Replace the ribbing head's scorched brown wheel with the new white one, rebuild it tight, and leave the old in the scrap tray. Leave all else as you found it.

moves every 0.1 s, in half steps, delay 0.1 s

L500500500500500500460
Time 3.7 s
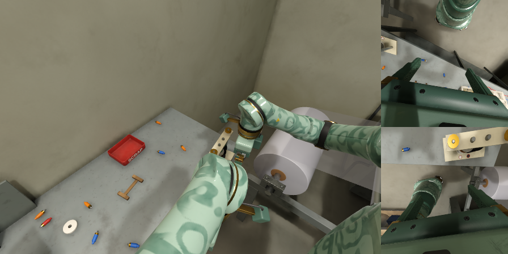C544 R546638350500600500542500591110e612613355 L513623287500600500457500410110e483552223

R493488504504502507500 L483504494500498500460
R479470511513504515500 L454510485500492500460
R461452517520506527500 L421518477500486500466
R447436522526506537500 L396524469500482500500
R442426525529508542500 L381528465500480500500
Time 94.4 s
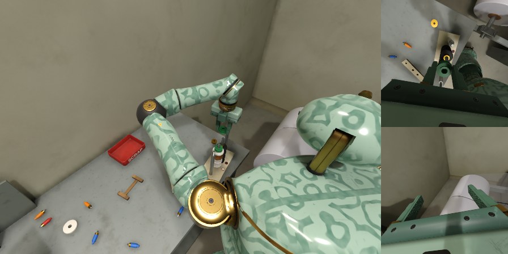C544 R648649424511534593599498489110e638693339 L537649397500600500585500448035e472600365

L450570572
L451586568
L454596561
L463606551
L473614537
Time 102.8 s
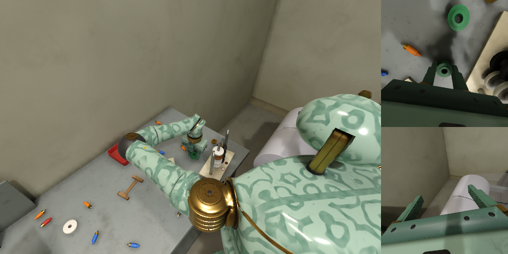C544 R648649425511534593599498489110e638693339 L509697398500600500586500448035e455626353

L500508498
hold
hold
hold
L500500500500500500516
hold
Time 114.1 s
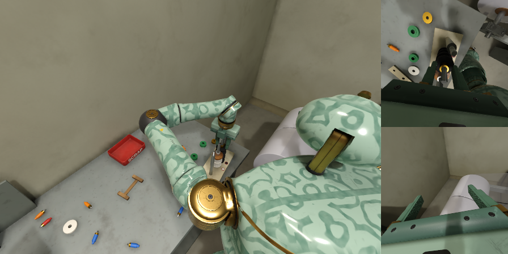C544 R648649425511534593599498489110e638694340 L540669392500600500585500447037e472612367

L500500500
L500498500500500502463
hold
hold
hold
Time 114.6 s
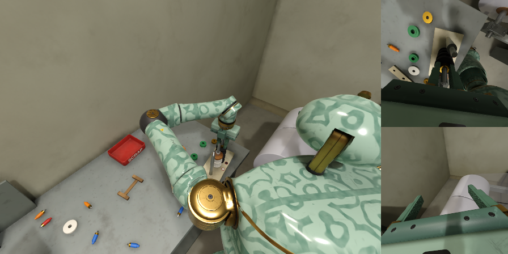C544 R648649425511534593599498489110e638694340 L540670392499600500585500447021e472612367

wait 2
L500480498
L500458498
L500440498
L500436500
L500442500500500500500
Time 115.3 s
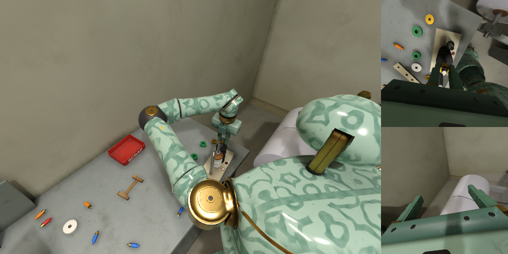C544 R648649425511534593599498489110e638694340 L540659392499600500585501447021e472605366

L500454498
L500476498
hold
L500498500
hold
L500496500
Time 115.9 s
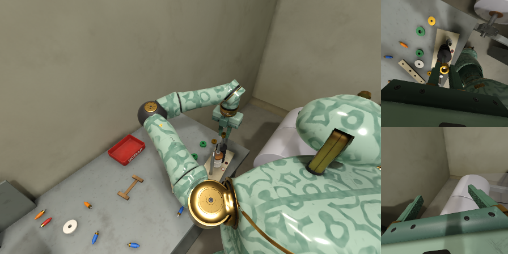C544 R648649425511534593599498489110e638694340 L540653392499600500585501447021e473602366

L498480501
L490466506
L476484513
L464518520
L451554531500498500500
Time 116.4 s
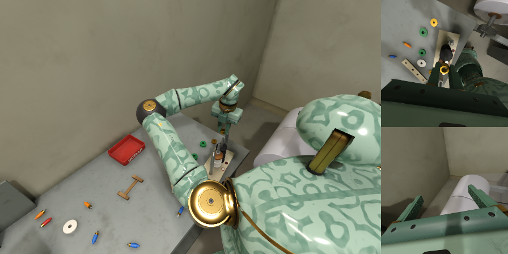C544 R648649425511534593599498489110e638694340 L538649394499600500585501447021e471599364

L442576537
L437588538
L435594538
L443602533
L455606526
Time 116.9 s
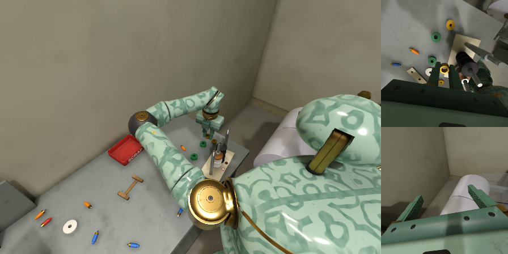C544 R648649425511534593599498489110e638694340 L523668404500600500585500448021e464610361

L469604517
L481596510
L493574504
L500552500
L502530499
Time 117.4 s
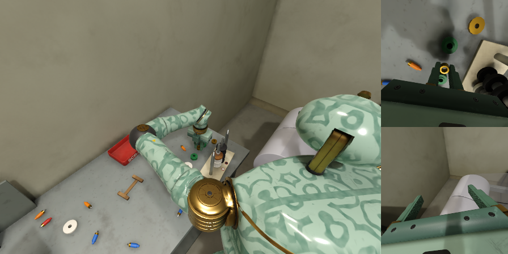C544 R648649425511534593599498489110e638694340 L515695408500600500585500448021e463625361

L500518498
hold
hold
hold
L500502500500500500516
hold
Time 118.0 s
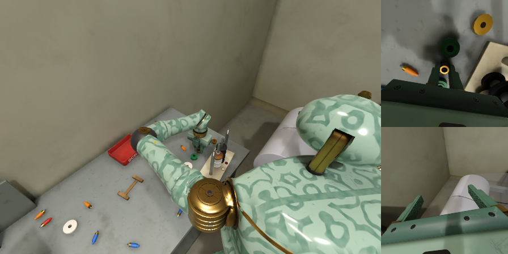C544 R648649425511534593599498489110e638694340 L515698408500600500585500448021e463626361

hold
hold
L500484498
L500456498
L502422500
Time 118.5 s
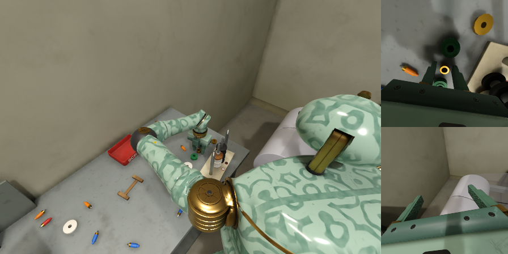C544 R648649425511534593599498489110e638694340 L515697408500600500585500448037e462624361

L502394500
L502380500
L502374499
L517378490498500500528
L539386474
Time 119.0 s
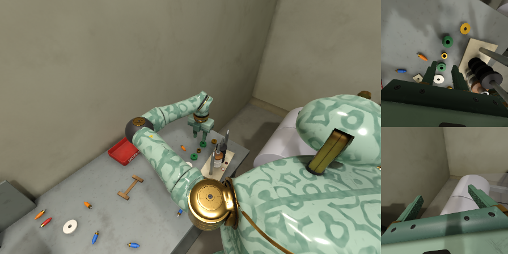C544 R648649425511534593599498489110e638694340 L516668408500600501585501448040e462608359

L563412460
L585448446
L587478445
L573494454
L549500467
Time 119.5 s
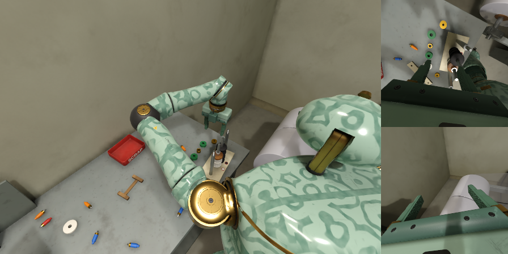C544 R648649425511534593599498489110e638694340 L534652396499600500585501448065e470602364

L532500479
L517500488
hold
hold
L500500500
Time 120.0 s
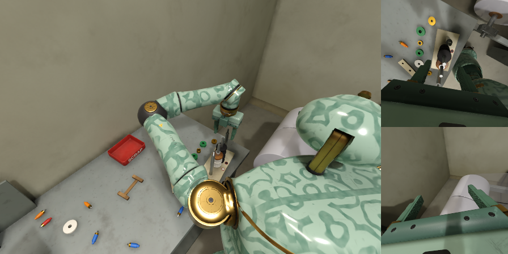C544 R648649425511534593599498489110e638694340 L540652392500600500585500448065e473602366

hold
hold
hold
L500526498
L500552498
L498568500
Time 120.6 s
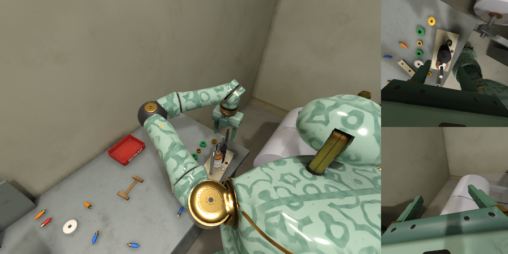C544 R648649425511534593599498489110e638694340 L540656392500600500585500448065e472605366

L498570500502502500500
L499560498
L500544498
L500528498
L500516498
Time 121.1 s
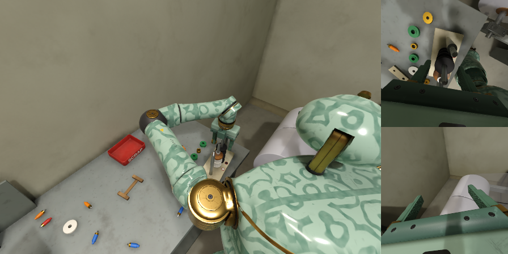C544 R648649425511534593599498489110e638694340 L540671393500600501585501447065e472613368

hold
hold
L500500500500500500460
L500500500500500500460
L500498500500500500460
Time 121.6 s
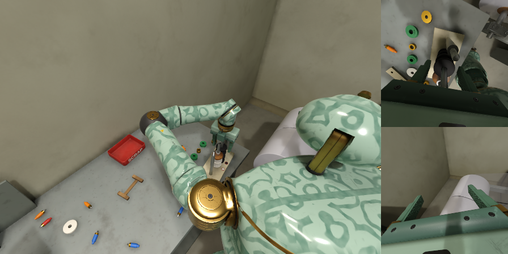C544 R648649425511534593599498489110e638694340 L540673393500600501585500447049e472614367

L500498498500500500490
L500500498500500500490
L500500498500500500490
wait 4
L500476500
L500450500
L500430498
